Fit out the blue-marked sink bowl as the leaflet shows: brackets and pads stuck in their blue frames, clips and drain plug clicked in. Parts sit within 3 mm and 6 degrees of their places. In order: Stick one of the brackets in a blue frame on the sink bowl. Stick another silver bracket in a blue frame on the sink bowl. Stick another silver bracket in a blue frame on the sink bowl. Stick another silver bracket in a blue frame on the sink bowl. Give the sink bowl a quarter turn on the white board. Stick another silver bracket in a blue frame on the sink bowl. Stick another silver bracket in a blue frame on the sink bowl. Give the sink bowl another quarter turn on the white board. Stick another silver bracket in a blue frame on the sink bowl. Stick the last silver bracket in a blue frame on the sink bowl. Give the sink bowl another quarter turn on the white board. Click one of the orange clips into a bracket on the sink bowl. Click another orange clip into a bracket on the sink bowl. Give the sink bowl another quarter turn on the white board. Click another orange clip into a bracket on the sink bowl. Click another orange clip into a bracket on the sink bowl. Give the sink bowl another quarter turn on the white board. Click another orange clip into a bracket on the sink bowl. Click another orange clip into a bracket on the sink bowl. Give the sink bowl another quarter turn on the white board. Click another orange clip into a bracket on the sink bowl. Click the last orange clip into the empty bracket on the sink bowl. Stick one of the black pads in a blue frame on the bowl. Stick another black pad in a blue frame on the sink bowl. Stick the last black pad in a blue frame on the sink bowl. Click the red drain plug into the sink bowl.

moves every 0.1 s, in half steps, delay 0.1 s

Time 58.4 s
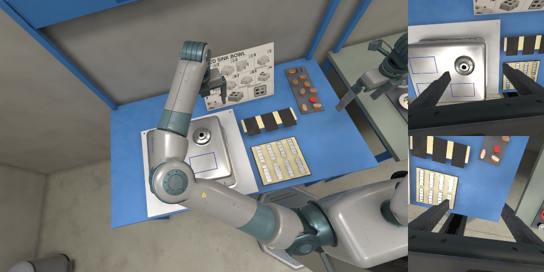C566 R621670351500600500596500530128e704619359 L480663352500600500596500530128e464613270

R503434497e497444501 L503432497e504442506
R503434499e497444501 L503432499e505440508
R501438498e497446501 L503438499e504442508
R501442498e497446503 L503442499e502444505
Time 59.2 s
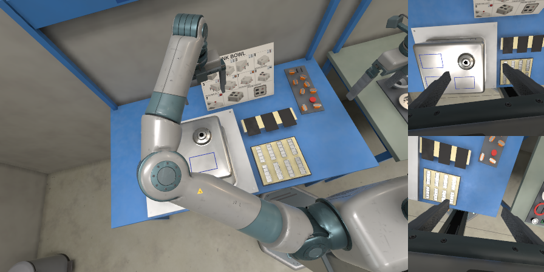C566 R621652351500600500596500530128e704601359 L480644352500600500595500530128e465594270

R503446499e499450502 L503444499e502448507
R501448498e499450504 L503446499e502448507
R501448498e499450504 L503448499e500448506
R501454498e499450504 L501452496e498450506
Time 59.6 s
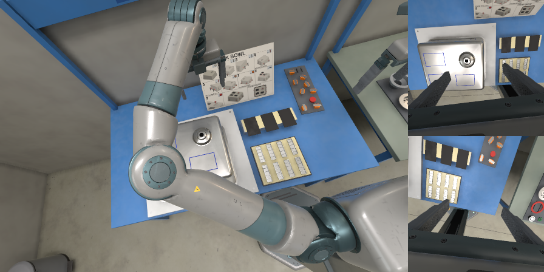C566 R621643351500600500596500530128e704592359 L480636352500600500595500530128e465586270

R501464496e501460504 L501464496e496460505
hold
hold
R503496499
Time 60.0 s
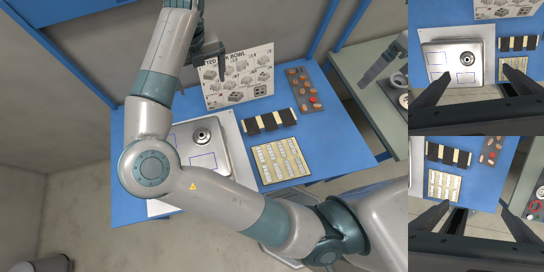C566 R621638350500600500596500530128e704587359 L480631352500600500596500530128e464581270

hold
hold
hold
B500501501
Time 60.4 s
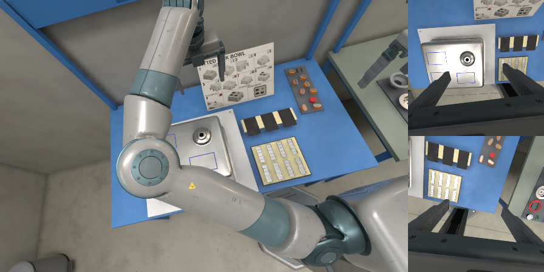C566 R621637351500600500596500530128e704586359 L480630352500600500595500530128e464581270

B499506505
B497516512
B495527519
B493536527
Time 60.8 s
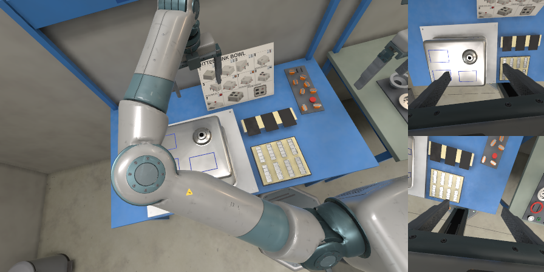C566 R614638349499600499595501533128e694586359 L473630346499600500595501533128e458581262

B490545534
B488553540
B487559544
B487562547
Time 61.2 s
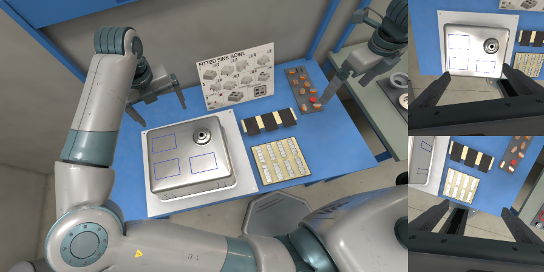C566 R580637336500600500590500543128e661586356 L441630317500600500590500543128e437581233

B486564549
B485565550
B485564549
B487561547
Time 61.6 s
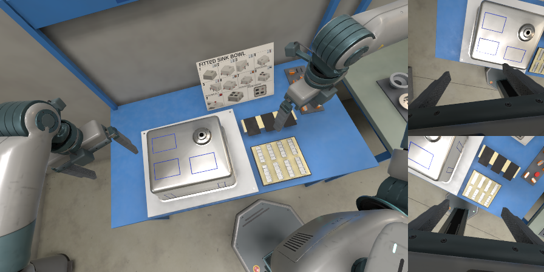C566 R542637316500600500583500556128e620586348 L407630276500600500583500556128e416581193

B488557543
B489550538
L509496505 B491542532
B494533526
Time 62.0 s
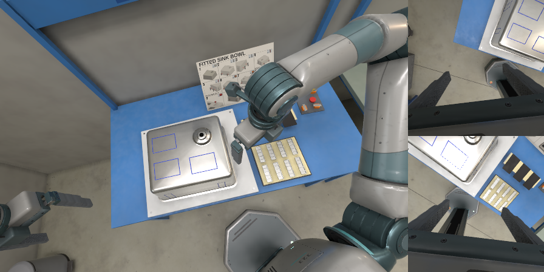C566 R512637293500600500575500566128e588587337 L383630237500600500575499566128e403581160

B496523518
B498512510
hold
hold
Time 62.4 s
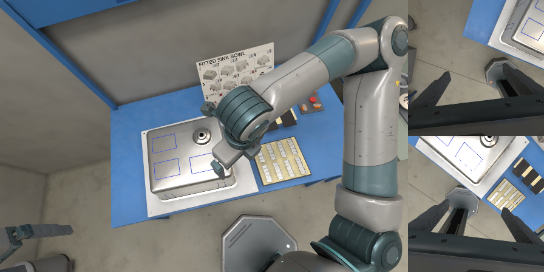C566 R507637289500600500573500568128e579587333 L379630230500600500573500568128e401580150

hold
hold
hold
R500498494
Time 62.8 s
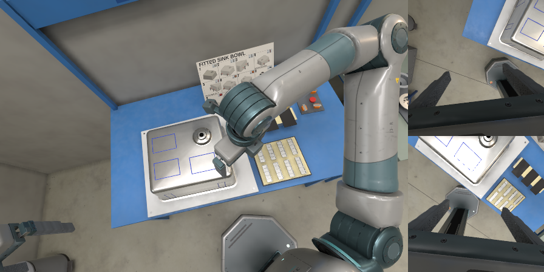C566 R508637290500600500573500568128e578586333 L380630231500600500573500568128e401581149

R501500496498502499500 L503498499
R505504493494504500500
R507508486487508502500
R507514475478514503500
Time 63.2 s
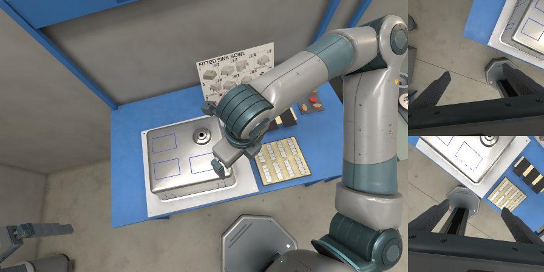C566 R507638288500600496575503566128e579587334 L380630231500600500573500568128e401581150

R506516460468520501500e520528514
R504516448460528500500e525534518
R503514439449536499500e532540518
R499508432442542496500e537550522
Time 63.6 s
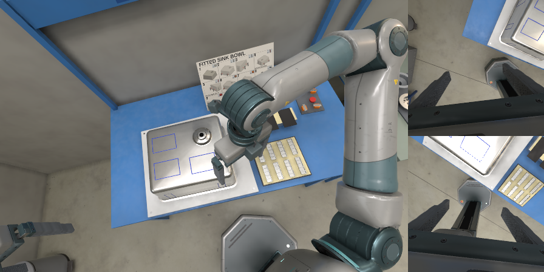C566 R508641281498597477583514553128e583592336 L380630231500600500573500568128e401580150

R497498427434550495500e543558522
R491486426425558490500e549564522
R483470430418566485500e556570521
R473456441409572480500e563576519
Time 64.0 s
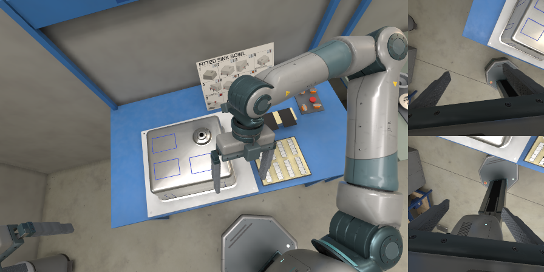C566 R506640270490581443595524517128e591601339 L380630231500600500573500568128e401581150

R461440456403578475500e569578515
R449428482396584469500e576578508
R440422514391588460500e580582503
R430424551383590453500e584586498
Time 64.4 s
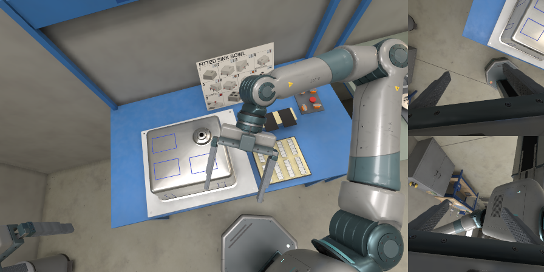C566 R499630265467545417593502464128e603613341 L380630231500600500573500568128e401581150

R427432590378590449500e588582492
R427450631374592443500
R434478670371592440500
R446514700365592438500
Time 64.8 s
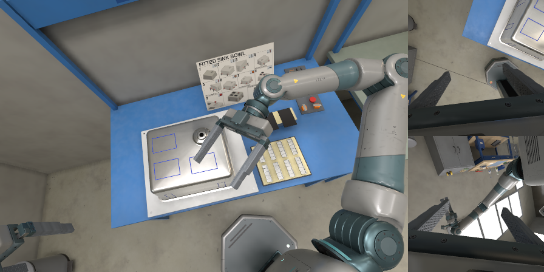C566 R485621287428500431552435445128e617625339 L380630231500600500573500568128e401581150

R466554722363590437500
R492598733363590437500
R522638732363588437500
R555674718366586441500
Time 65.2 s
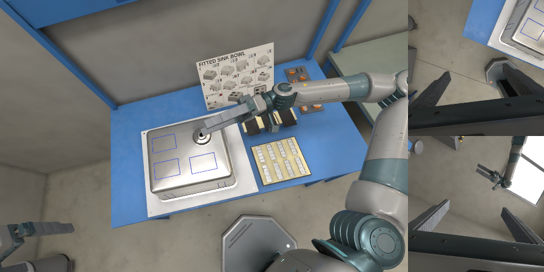C566 R483633319404494472510401490128e632635332 L380630231500600500573500568128e401581150

R585700695369586444500
R613720664373584445500
R637730626379582447500
R655730588386578450500
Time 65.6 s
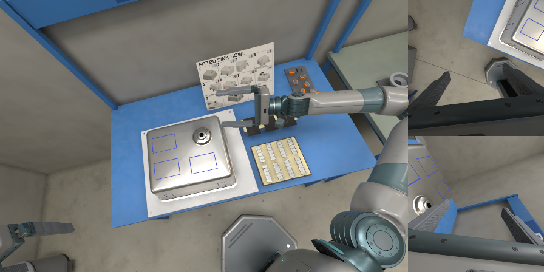C566 R501671351405525518493426567128e646640322 L380630231500600500573500568128e401581150

R666722552394574453500
R669702521403570456500
R667682493413566460500
R657658472422560463500
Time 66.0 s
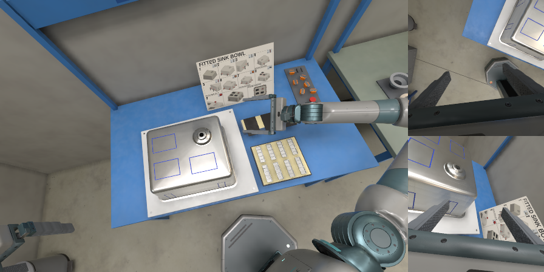C566 R525701355422555529511466594128e657641312 L380630231500600500573500568128e401581150

R643634458432552465500
R627610450441546470500
R608586450452538474500
R587564455461530479500e515498476
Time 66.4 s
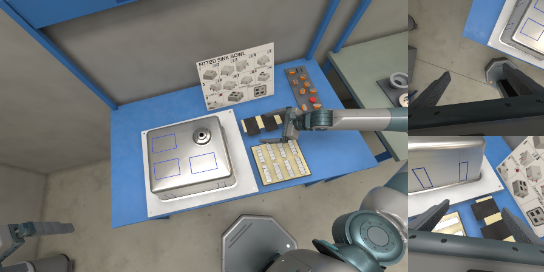C566 R547721348441577524534497594128e663640306 L380630231500600500573500568128e400581150

R564544464472522483500e512502483
R541528475483514489500
R523514485
R509504493497502497500
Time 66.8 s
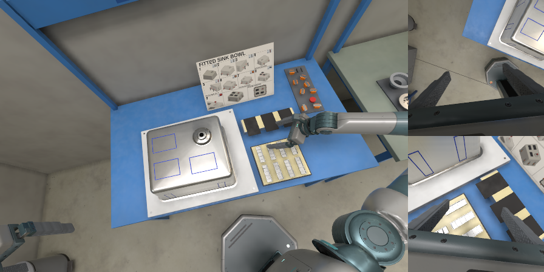C566 R555727344448583520544506590128e665640303 L380630231500600500573500568128e401581150

hold
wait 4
R499496496
hold
hold
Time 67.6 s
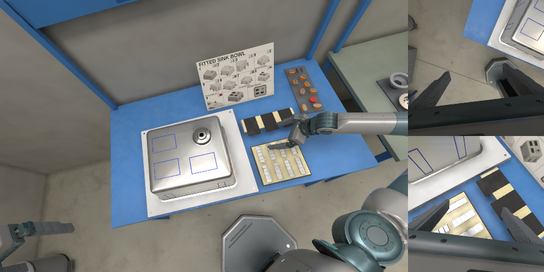C566 R556727344449584519544506590128e665640303 L380630231500600500573500568128e401581150

hold
R500502487494502498500
R500508477489504496500
R497514467478506490500
R497514463469510485500
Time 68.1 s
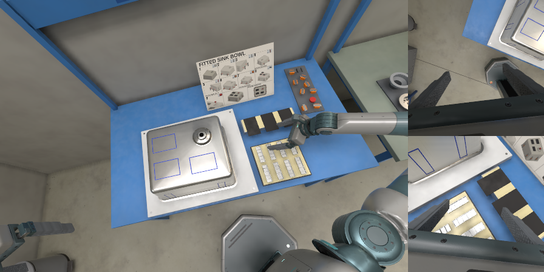C566 R556728342450585517545509589128e664640304 L380630231500600500573500568128e401581150

R494514459461514479500
R491514454453518472500
R490514452450522469500
R489512449447524466460
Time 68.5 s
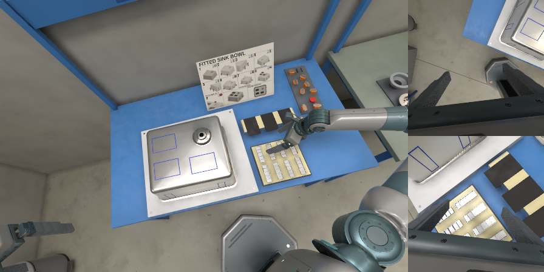C566 R555731335462592501554522581128e656642313 L380630231500600500573500568128e401581150

R491512450447524464460
R489512449448524462460
R489514449450526461460
R489516447451526459463e410512567
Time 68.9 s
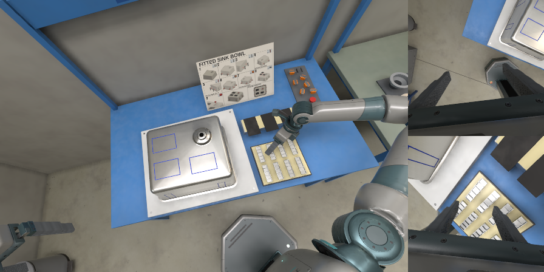C566 R552734327481595474572531562053e644644324 L380630231500600500573500568128e401581150

R489516447451526459500e405512563
R489518447452526457500
R489518447454526458500
R490520445454524456500
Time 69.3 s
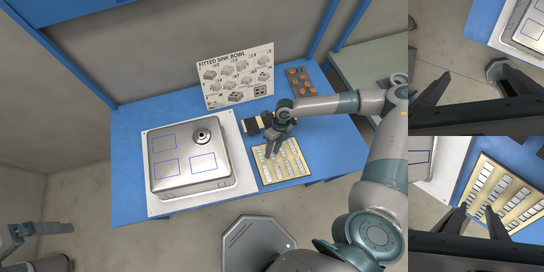C566 R551736319496588453585528544046e629646334 L380630231500600500573500568128e401581150

R490522445454522456500
R489524447455520454500
R491522450460516458500
R491520454467512462500
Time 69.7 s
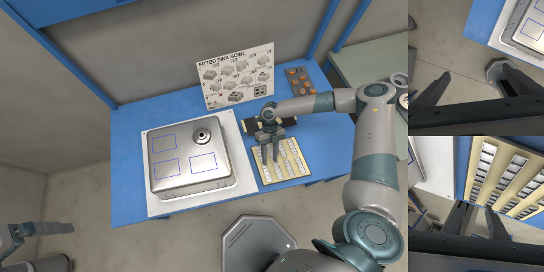C566 R549740311509572431595514527046e615653340 L380630231500600500573500568128e401581150

R493516461477508470500
R495512468482504479500
R497506478490502488500
hold
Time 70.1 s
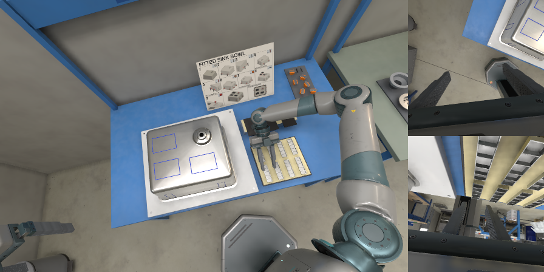C566 R548743305517559421598501522046e607658342 L380630231500600500573500568128e401581150

hold
hold
hold
R500516494
R500532487502500501500e482514502
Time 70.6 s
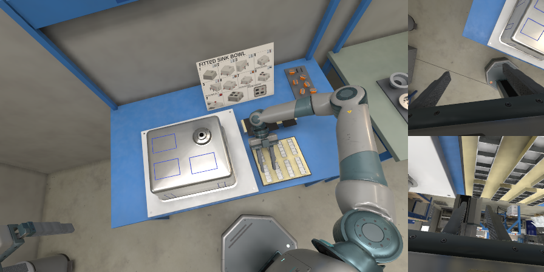C566 R548743304517558421598500521046e606658342 L380630231500600500573500568128e401581150

R502546482e480518501
R504550482
R503542486
R501530492
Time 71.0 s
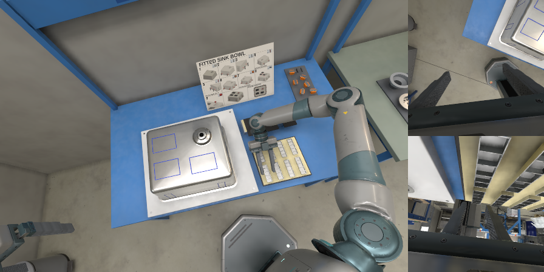C566 R548751302517559421598500521046e604661342 L380630231500600500573500568128e401580150

R502516494
R501506498502500501460
R501500498502500501460
R501498498500500500460
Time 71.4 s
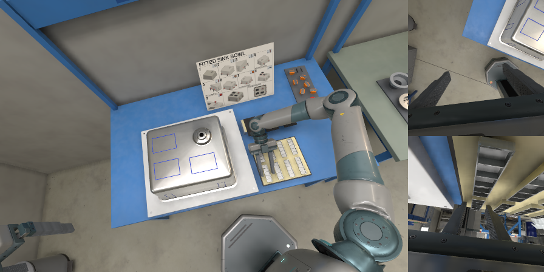C566 R548754301517559421598500522027e603662341 L380630231500600500573500568128e401580150

R501498498500500500500
hold
hold
hold
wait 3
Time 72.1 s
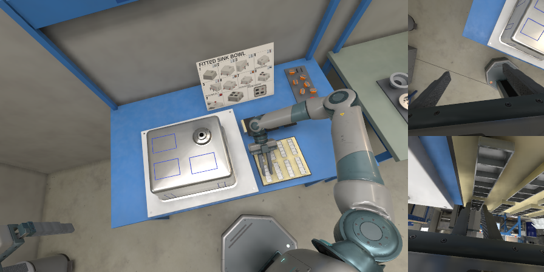C566 R548754301517559421598500522025e603662341 L380630231500600500573500568128e401580150

R501482498502500501500
R499464496
R493438489508498503500
R485420482512496502500
R470398470519494505500e512440507
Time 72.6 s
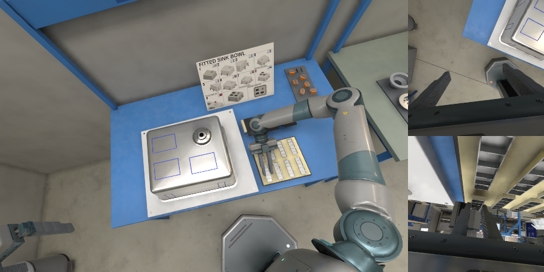C566 R547746300517562424597500522025e606658342 L380630231500600500573500568128e401580150

R457384461528492506500
R441378451535488509500
R428380446541488511500
R416388444545488512500
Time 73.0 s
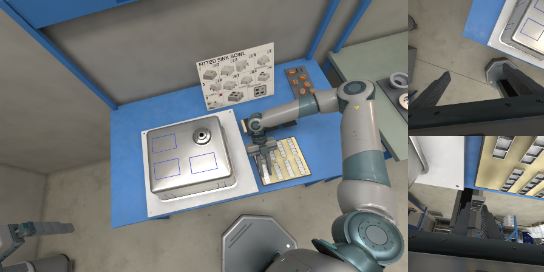C566 R540730294518574435596500527025e605646343 L380630231500600500573500568128e401581150

R404396442548488515500
R390410441549488518500e363416520
R376424442553490519500e335412514
R364442446555492520500e306412500
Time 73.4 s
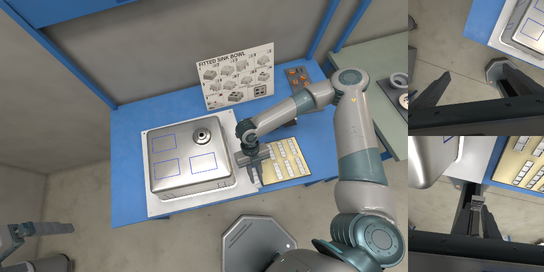C566 R521712285515592463594499534025e586633347 L380630231500600500573500568128e400580150

R355458447554496522500
R349476452554498522500
R346492455552502521500
R344508460551504523500
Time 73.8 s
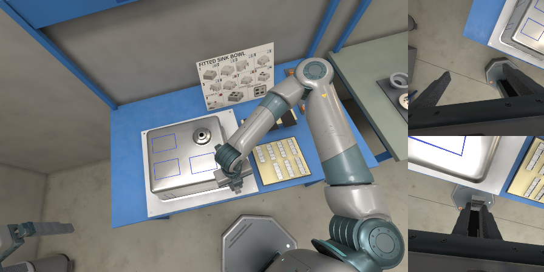C566 R497707277505600493593498536025e550621342 L380630231500600500573500568128e401581150

R343520462549508522500
R345532465548510520500e301488391
R347538465546512519500e315500382
R350544469545512516500e328512369
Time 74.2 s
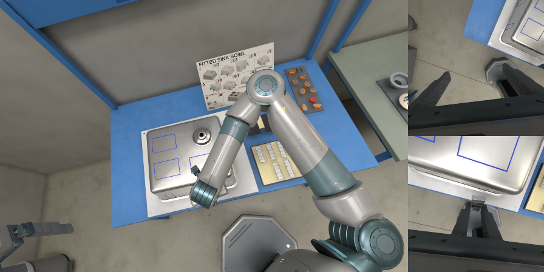C566 R474711272496598517595498531025e517618325 L380630231500600500573500568128e401581150

R352546469543514516500 L504498499
R353548470539514514500
R356548469536514513500
R371544474530510511500
